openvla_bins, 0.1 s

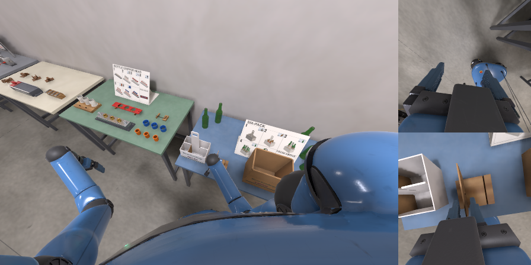R 111 202 932, 16 23 96, 93 30 -23, 26. L -599 226 747, 0 59 80, 96 -23 17, 94. Base. Head -16 54. Camera 988, 0 -59 -80

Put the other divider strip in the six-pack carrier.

128 132 134 128 127 129 71 128 128 128 128 128 128 255 128 128 128 128 128
